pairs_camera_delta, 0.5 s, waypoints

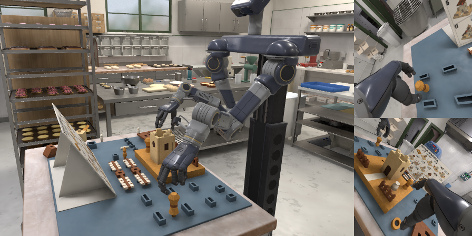R -55 44 1349, -20 98 3, -57 -9 -82, 96, tips 15 -12 123, 23 106 124, 6 106 125, -10 40 66, -21 39 60. L -9 206 822, -2 96 28, 73 -18 65, 55, tips 15 -12 124, 24 -81 125, 7 -82 125, -10 -40 66, -22 -39 59. Base. Camera 1448, 1 -96 -28

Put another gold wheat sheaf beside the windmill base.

R: thumb thumb_x=+0 thumb_y=+0 thumb_z=+0 index index_x=+0 index_y=+0 index_z=+0 middle middle_x=+0 middle_y=+0 middle_z=+0 ring ring_x=+0 ring_y=+0 ring_z=+0 little little_x=+0 little_y=+0 little_z=+0 | L: position x=-1 y=+58 z=+17 rotation rx=+0.2 ry=+0.1 rz=-0.2 grip=-1 thumb thumb_x=+0 thumb_y=+0 thumb_z=+0 index index_x=+0 index_y=+0 index_z=+0 middle middle_x=+0 middle_y=+1 middle_z=+0 ring ring_x=+0 ring_y=+0 ring_z=+0 little little_x=+0 little_y=+0 little_z=+0 | base forward=+0 left=+0 turn_left=+0.0
